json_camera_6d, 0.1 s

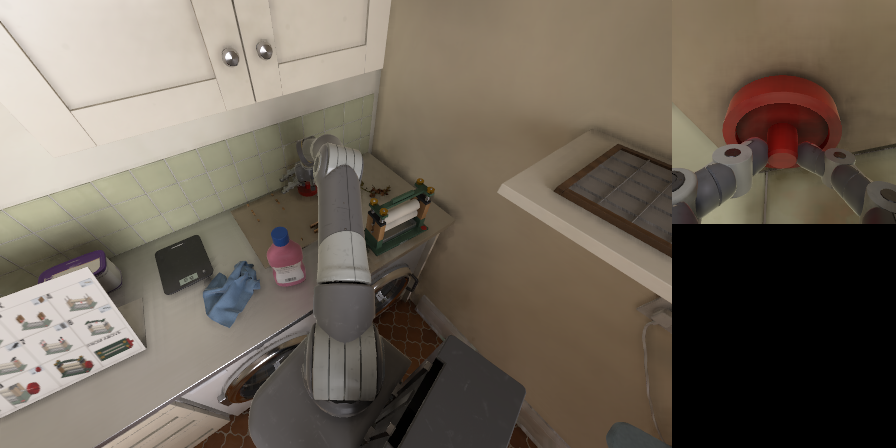R -133 -192 1228, -13 28 95, -97 15 -18, 18, tips 0 -23 175, 30 113 166, 0 18 177, -30 113 167. Base. Head -49 49. Camera 862, 0 -65 -76
{"arm": {"position": [-0.133, -0.192, 1.228], "rotation": [0.189, 0.947, -0.258, -0.973, 0.146, -0.177], "gripper": 0.018, "thumb": [0.000, -0.023, 0.175], "index": [0.030, 0.113, 0.166], "middle": [0.000, 0.018, 0.177], "ring": [-0.030, 0.113, 0.167]}, "base": [0.000, 0.000, 0.000], "head": [-0.849, 0.860]}

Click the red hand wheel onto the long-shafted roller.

{"arm": {"position": [-0.132, -0.199, 1.218], "rotation": [0.189, 0.948, -0.257, -0.973, 0.146, -0.177], "gripper": 0.004, "thumb": [0.000, 0.004, 0.162], "index": [0.030, 0.105, 0.171], "middle": [0.000, -0.022, 0.154], "ring": [-0.030, 0.105, 0.172]}, "base": [0.000, 0.000, 0.000], "head": [-0.847, 0.861]}
